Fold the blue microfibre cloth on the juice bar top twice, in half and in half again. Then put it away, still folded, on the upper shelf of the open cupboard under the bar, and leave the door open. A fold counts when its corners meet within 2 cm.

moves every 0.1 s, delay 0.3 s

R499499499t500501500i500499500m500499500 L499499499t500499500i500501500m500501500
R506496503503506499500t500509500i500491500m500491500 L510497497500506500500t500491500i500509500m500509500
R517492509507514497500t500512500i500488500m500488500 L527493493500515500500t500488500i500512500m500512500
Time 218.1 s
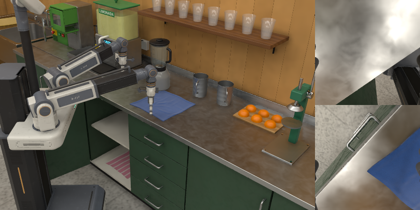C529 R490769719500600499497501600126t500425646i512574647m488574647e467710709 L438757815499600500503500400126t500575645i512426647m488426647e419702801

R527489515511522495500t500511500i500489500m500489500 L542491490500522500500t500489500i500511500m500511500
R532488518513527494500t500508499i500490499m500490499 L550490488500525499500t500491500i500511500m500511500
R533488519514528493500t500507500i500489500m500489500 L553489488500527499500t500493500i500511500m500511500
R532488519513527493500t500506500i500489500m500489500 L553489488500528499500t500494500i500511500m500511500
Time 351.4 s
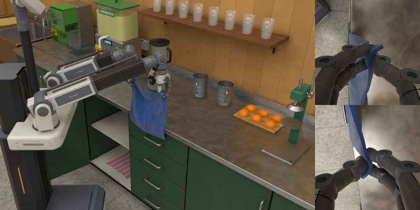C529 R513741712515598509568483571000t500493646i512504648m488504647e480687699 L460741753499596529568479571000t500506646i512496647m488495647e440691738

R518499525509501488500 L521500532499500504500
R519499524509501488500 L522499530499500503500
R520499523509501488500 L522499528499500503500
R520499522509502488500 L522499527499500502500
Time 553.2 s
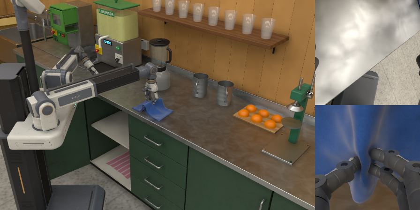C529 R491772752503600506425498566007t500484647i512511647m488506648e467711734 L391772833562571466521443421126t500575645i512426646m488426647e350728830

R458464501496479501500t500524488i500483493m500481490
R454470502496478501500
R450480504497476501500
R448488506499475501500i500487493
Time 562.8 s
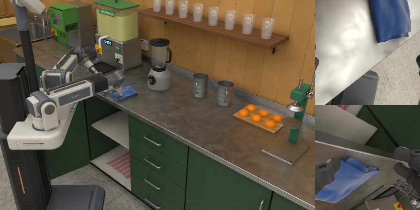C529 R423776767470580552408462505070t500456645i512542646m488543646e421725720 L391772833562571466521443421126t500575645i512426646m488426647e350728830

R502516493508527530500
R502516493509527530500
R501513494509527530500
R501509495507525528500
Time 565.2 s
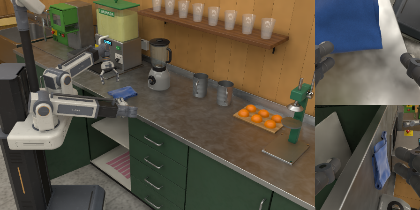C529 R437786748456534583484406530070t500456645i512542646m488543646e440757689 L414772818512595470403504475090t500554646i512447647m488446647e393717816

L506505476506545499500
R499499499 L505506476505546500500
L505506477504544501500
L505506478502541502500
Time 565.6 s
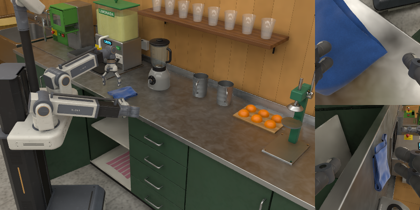C529 R437786747454535582483406530070t500456645i512542646m488543646e442757689 L416774810497597476404505529093t500556645i512446647m488446647e400717809

L504506480501536503500
L503505483500530503500
L502504488500522502500
L501502492500514501500
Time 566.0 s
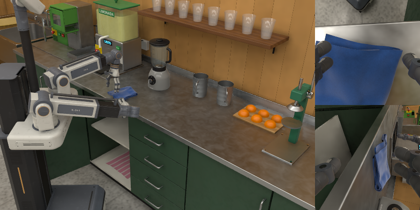C529 R437786747454535582483406530070t500456645i512542646m488543646e442757689 L418777801482598488445500583093t500556645i512446647m488446647e410720793

L500500496500507501500
hold
hold
hold
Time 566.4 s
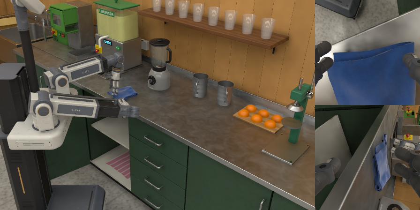C529 R437786747454535582483406530070t500456645i512542646m488543646e442757689 L419779797477597492466499594093t500556645i512446647m488446647e412721788

hold
hold
R499499501
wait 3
L498506501499500499500
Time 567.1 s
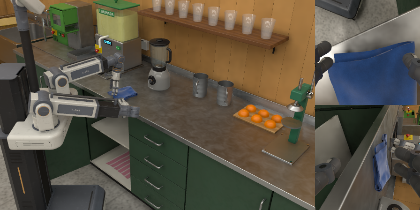C529 R437786748454535582483406530070t500456645i512542646m488543646e442757689 L419779797477597492466499594093t500556645i512446647m488446647e413721788

L497512503
L496514504499499499500
L497512503499499499500
L498509501
L499507500
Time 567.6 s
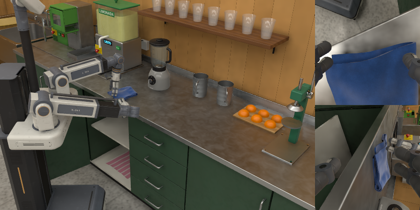C529 R437786748454535582483406530070t500456645i512542646m488543646e442757689 L418782798477597491466501594093t500556645i512446647m488446647e411725790

L499506500
L499506500
L499506500
L500506500
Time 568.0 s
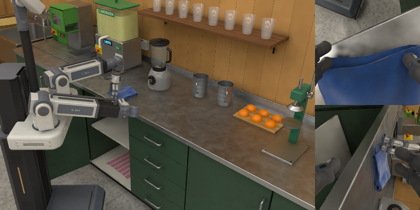C529 R437786748454535582483406530070t500456645i512542646m488543646e442757689 L418787799478597490465502594093t500556645i512446647m488446647e411728790

hold
hold
L499500499m500500499
hold
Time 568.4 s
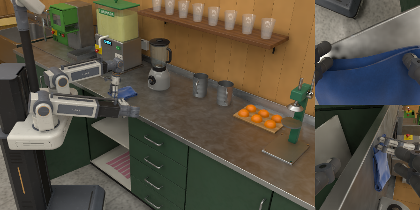C529 R437786748454535582483406530070t500456645i512542646m488543646e442757689 L418789799478597490465502594092t500555645i512446647m488446647e411729791

hold
L500501499501500501500
L500501499502500501500
hold
hold
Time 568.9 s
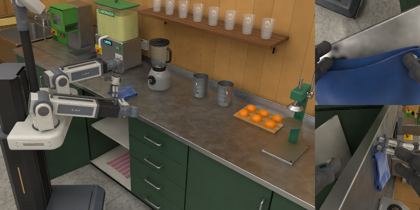C529 R437786747454535582483406530070t500456645i512542646m488543646e442757689 L418789799478597491465501594093t500556645i512446647m488445646e411730790

L500499500t500500501m500500501
hold
hold
hold
Lt500503500i500497500m500497501
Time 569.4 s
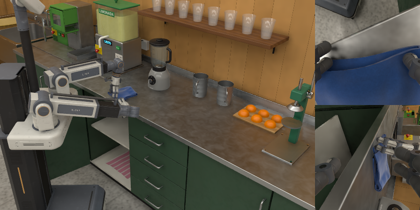C529 R437786747454535582483406530070t500456645i512542646m488543646e442757689 L418789799477597492465499594093t500556646i512446647m488445647e412729789

Lt500512499i500488499m500487500
Lt500514499i500488500m500484500
L499500499t500515498m500485499
Lt500512497m500489498
Lt500508498
Lt500503499m500502500
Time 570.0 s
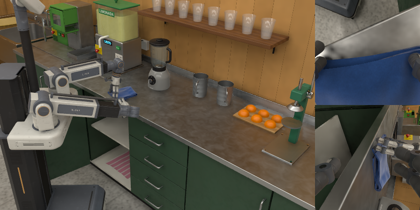C529 R437786748454535582483406530070t500456645i512542646m488543646e442757689 L418789799477597492465499594118t500568645i512434647m488431647e412729789

Lt500499500m500506500
Lt500492502m500503501
Lt500487504i500504501m500504502
Lt500483504i500508502m500506503
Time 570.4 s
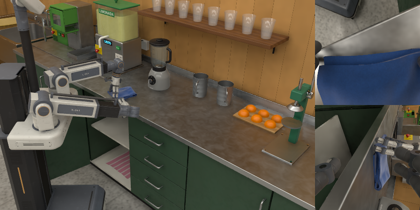C529 R437786748454535582483406530070t500456645i512542646m488543646e442757689 L418789799477597493465499594126t500575644i512433647m488429646e412730789

Lt500484503i500509502m500509503
Lt500488502
Lt500493501
Lt500497500i500501500m500501500
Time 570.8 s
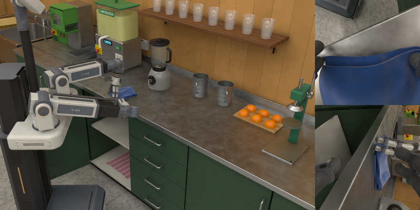C529 R437786748454535582483406530070t500456645i512542646m488543646e442757689 L418789799477597493465499594106t500561647i512439649m488435649e412729789

Lt500500499i500498499m500499499
L499499500t500503499i500497499m500497499
L499495500i500497498m500497498
L499490500t500502499
L499487499t500502499
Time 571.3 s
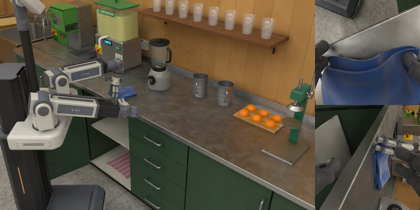C529 R437786748454535582483406530070t500456645i512542646m488543646e442757689 L418789799477597493465499594099t500556647i512442649m488438649e412729789

L499483499t500501499
L500477499t500505499i500497499m500501499
L500474500t500509499i500494499m500498499
L499503500t500508500
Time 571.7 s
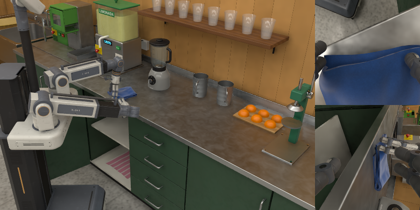C529 R437786748454535582483406530070t500456645i512542646m488543646e442757689 L418785799477597492465499594104t500559646i512439647m488436647e411725789

Li500496500m500497500
L499508499
hold
hold
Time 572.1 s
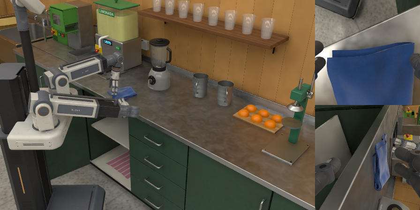C529 R437786747454535582483406530070t500456645i512542646m488543646e442757689 L418782799477597492465499594116t500567645i512434646m488434647e411724789

L501498497501505501500t500494500i500505500m500504500
L502496495501510502500t500487500i500512500m500512500
L503496494501512503500i500512500
L503497494500511503500t500492500i500512500m500511500
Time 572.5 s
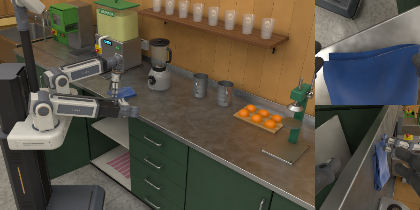C529 R437786748454535582483406530070t500456645i512542646m488543646e442757689 L418783798476597493468499595116t500567646i512434647m488434647e412724789

L501502497500507502500t500495500i500512500m500511500
L500506499i500512500m500512500
L499509499t500495500i500512500m500512500
L500509499t500493500i500505500m500510500
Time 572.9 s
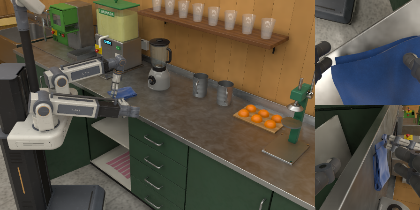C529 R437786748454535582483406530070t500456645i512542646m488543646e442757689 L419782797472596498482497598090t500555646i512449647m488447647e415724785

L500509499t500492500i500505500m500505500
L499509500t500491500i500503500m500504500
L499509500t500496500i500501500m500501500
L499507500t500494499i500507499m500508499
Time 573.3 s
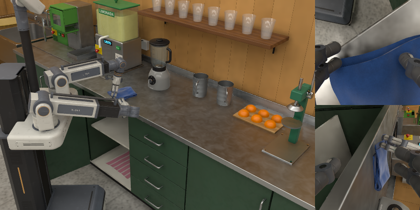C529 R437786748454535582483406530070t500456645i512542646m488543646e442757689 L419786797472596498483497598072t500548646i512458647m488460647e415728785

L500504499t500484498i500516498m500517498
Lt500477496i500521497m500522497
L499502500t500481497
Lt500490498i500511499m500512499
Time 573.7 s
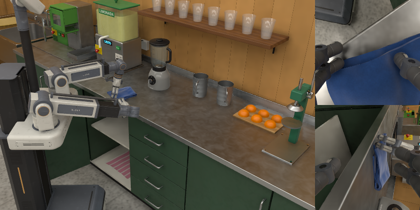C529 R437786747454535582483406530070t500456645i512542646m488543646e442757689 L419789797472596498483497598058t500540645i512465646m488465646e415730785

Lt500497500i500506500
Lt500500501i500504501m500504501
Lt500502502m500501502
Li500500501
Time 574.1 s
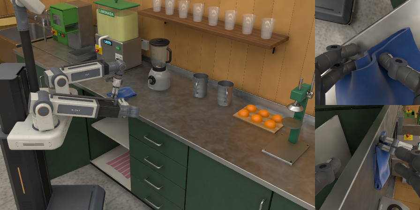C529 R437786748454535582483406530070t500456645i512542646m488543646e442757689 L419790797472596498482497598023t500523642i512482644m488483643e415730785

hold
Lt500503501i500497501m500497502
L499501501t500512502i500487502m500486503
L499501502t500522502i500474502m500473503
Lt500524501i500473501m500472503
L499502501t500521500i500478500m500467501
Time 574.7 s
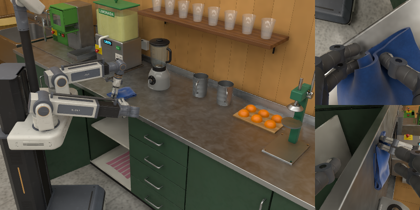C529 R437786747454535582483406530070t500456645i512542646m488543646e442757689 L419789797472596498483497598026t500526644i512481646m488484645e415730785

Lt500515499m500470499
L499500500t500510499m500472498
L499495499t500506499m500478498
L500489499m500485498
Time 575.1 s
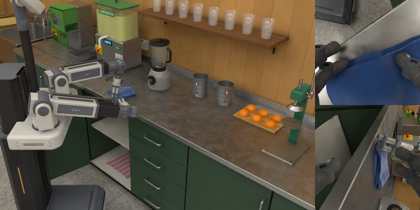C529 R437786747454535582483406530070t500456645i512542646m488543646e442757689 L419789798472596497482498598078t500551646i512454647m488458646e415730786

L500483499t500499500m500501501
L499480499t500492501i500502500m500507502
L499477499t500485501i500506500m500514503
L499476499t500496500i500499499m500508501
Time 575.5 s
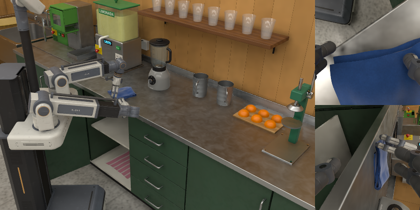C529 R437786748454535582483406530070t500456645i512542646m488543646e442757689 L419785797472596498482497598094t500556645i512452647m488437645e415727786

L499479500t500501500i500498500m500506500
L499486500t500505500i500499500m500501500
Lt500495500i500506500m500506500
Lt500501500i500501500m500502500
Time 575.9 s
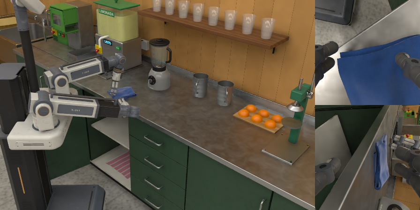C529 R437786748454535582483406530070t500456645i512542646m488543646e442757689 L419776797472596498482497598080t500548645i512453647m488449647e415720786

Lt500501500i500497500m500501500
Li500495500
L503500502500499499500
L510502509500497496500
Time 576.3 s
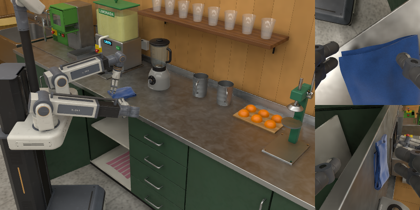C529 R437786748454535582483406530070t500456645i512542646m488543646e442757689 L419775797472596498482497598078t500549646i512454647m488452647e415719786

L516505515500495494500
L519506519500493492500
L519507520500493491500
L517508517500493492500
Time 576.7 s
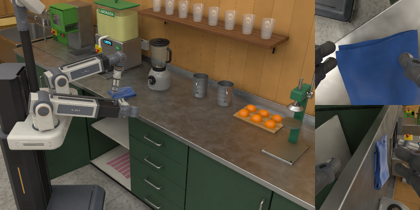C529 R437786748454535582483406530070t500456645i512542646m488543646e442757689 L423776801477597497478498598082t500550646i512451647m488451647e417719790

L513508512500495494500
L508507507500497496500
L504507504
L501509502
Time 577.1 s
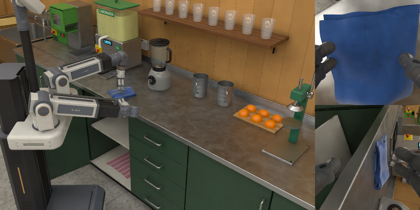C529 R437786748454535582483406530070t500456645i512542646m488543646e442757689 L431780808487599494469501595082t500550646i512451647m488451647e418721797

L500509500
L500509500
L500509500
L499509499
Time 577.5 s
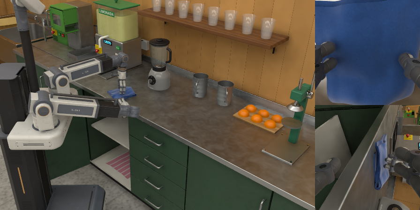C529 R437786748454535582483406530070t500456645i512542646m488543646e442757689 L432784809489599494468502595082t500550646i512451647m488451647e419724798

L499507499
hold
hold
L499502499500499500500
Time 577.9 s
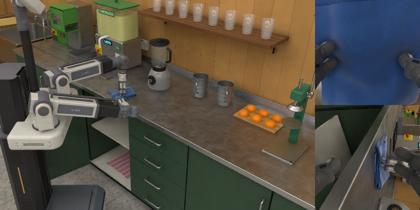C529 R437786748454535582483406530070t500456645i512542646m488543646e442757689 L432788809489599494468502595081t500550646i512451647m488452647e419727798

L498502495500498500500m500499500
L497501490500496500500
L497501486500494500500
L496501484500494500500m500498500
L496501483500494500500
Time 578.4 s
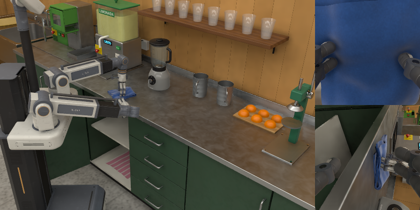C529 R437786748454535582483406530070t500456645i512542646m488543646e442757689 L432788808490599494466502594081t500550646i512452647m488452646e418727797

L496501483500494500500
L496501483500493500500i500498500m500497501
L496501484500493501500
L497501486500494501500
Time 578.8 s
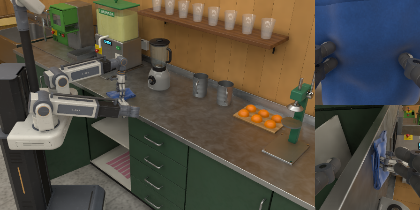C529 R437786748454535582483406530070t500456645i512542646m488543646e442757689 L431788802491599493458502591081t500550646i512452647m488452646e416727792

L497500488500496500500
L498492493500498500500
L498482497
L497476503m500498500
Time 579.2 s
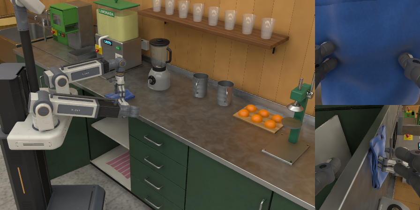C529 R437786748454535582483406530070t500456645i512542646m488543646e442757689 L429788797491599492450502587081t500550646i512451647m488451647e414727787

L494474510i500501500m500500499
L489475521m500501499
L485476529
L484478532m500501500
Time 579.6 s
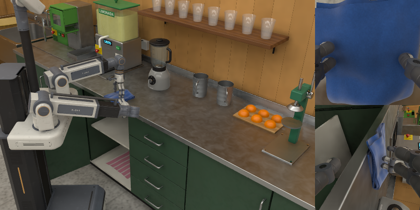C529 R437786747454535582483406530070t500456645i512542646m488543646e442757689 L429781797491599492449502586083t500550646i512450647m488449647e413721789

L485480530
L488483524
L491488516
L495493508
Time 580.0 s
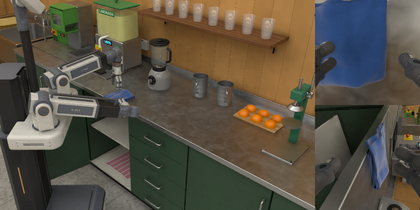C529 R437786748454535582483406530070t500456645i512542646m488543646e442757689 L423771809491599492449503586082t500550646i512451647m488451646e409713799

hold
hold
hold
R498500501499504500500t500508500i500491500m500491500
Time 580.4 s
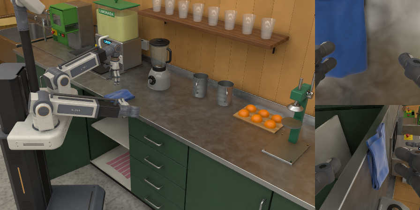C529 R437786748454535582483406530070t500456645i512542646m488543646e442757689 L420767815491599492449503586082t500550646i512451647m488451647e407711803

R496501503498508500500t500512500i500488500m500488500
R493503506498509499500t500512500i500488500m500488500
R491504509498509499500t500512500i500488500m500488500
R490506511498509499500t500503500i500497500m500497500
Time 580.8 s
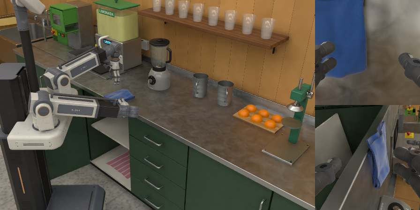C529 R437786748459536584485407532058t500461646i512537647m488537646e439757689 L420767815491599492449502586082t500550646i512451647m488451647e408711803

R489507513498509499500t500511497i500492498m500492498
R489507513498509499500t500502500i500499500m500499500
R488507513498509500500t500510498i500493499m500493499
R489506512498510500500t500499501i500500501m500499501
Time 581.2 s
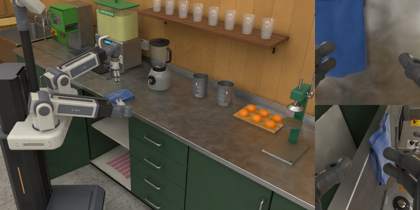C529 R434789752469538587487408536041t500470646i512528646m488528646e431757690 L420767815491599492449502586082t500550646i512451647m488451647e408711803

R490505511498510499500t500505499i500496500m500496500
R493504508497509499500t500496501i500502501m500501501
R495502504498508499500t500497501
R497501502499506500500
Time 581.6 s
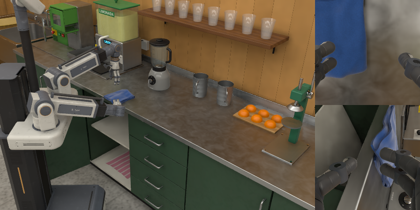C529 R429792758481541589492409541030t500477644i512524646m488524646e421758693 L420767815491599492449502586082t500550646i512451647m488451647e408711803

Ri500501500
hold
hold
R499499508
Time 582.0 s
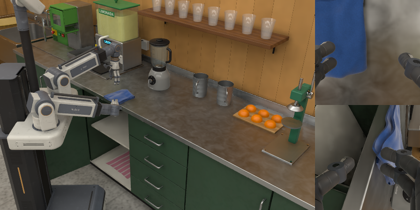C529 R428793760491544589496410544034t500474645i512525647m488524647e413757694 L420767815491599492449502586082t500550646i512451647m488451647e408711803

R498499518
R497499523500499500500 L499499500
R497499523
R498498520
